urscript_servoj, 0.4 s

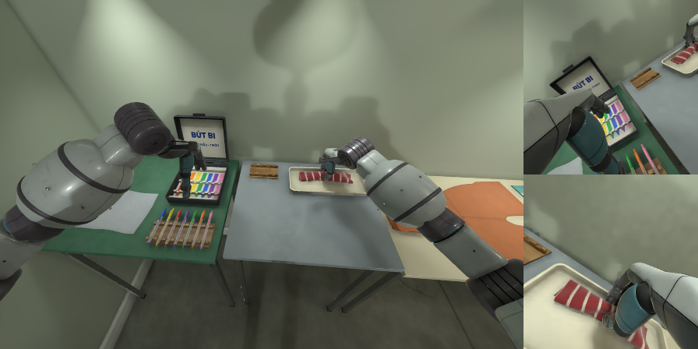R joints 63 39 -45 93 30 -67 38, 828 -232 34, 4 0 -100, 100 1 4, 17, tips 22 40 153, 30 76 154, 6 78 154. L joints 56 51 -29 126 46 -97 45, 617 256 183, -14 0 -99, -99 0 14, 119, tips 22 14 152, 30 -129 154, 6 -130 155. Torso joints 478. Base. Camera 198 6 642, 70 5 -71, 7 -100 0
servoj([1.1063, 0.6755, -0.7774, 1.6283, 0.5219, -1.1724, 0.6678]) # right
rq_move(219) # right
set_thumb([0.022, 0.040, 0.153]) # right
set_index([0.030, 0.076, 0.154]) # right
set_middle([0.006, 0.078, 0.154]) # right
servoj([0.9759, 0.8884, -0.4975, 2.2020, 0.8035, -1.6892, 0.7869]) # left
rq_move(0) # left
set_thumb([0.022, 0.014, 0.152]) # left
set_index([0.030, -0.129, 0.154]) # left
set_middle([0.006, -0.130, 0.155]) # left
set_torso([0.478])
set_base([0.000, 0.000, 0.0000])

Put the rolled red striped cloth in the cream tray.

rq_move(190) # right
set_thumb([0.021, 0.033, 0.153]) # right
set_index([0.030, 0.084, 0.155]) # right
set_middle([0.006, 0.083, 0.155]) # right
set_index([0.030, -0.130, 0.154]) # left
set_middle([0.006, -0.131, 0.154]) # left
set_base([0.000, 0.000, -0.0002])
